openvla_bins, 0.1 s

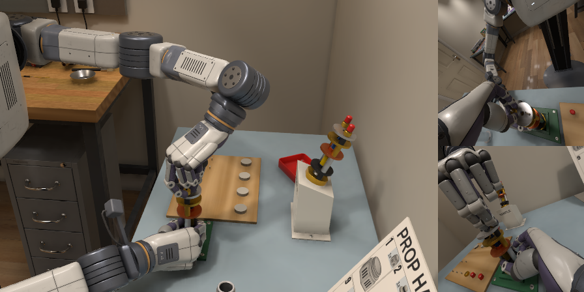R -60 160 949, 15 -15 98, 99 -4 -16, 7, tips 22 31 124, 17 63 125, 6 43 72, -10 40 64, -21 39 58. L -60 79 890, -3 87 49, 88 -21 42, 6, tips 15 -36 124, 23 -57 125, 6 -57 125, -10 -42 56, -22 -42 51. Base. Camera 1475, 1 -87 -50

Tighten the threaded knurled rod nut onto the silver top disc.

128 128 128 128 128 128 22 128 128 128 128 128 128 128 128 128 128 128 128 128 128 128 128 128 128 128 127 127 0 127 130 129 129 126 129 128 127 129 128 128 128 128 128 128 128 128 128
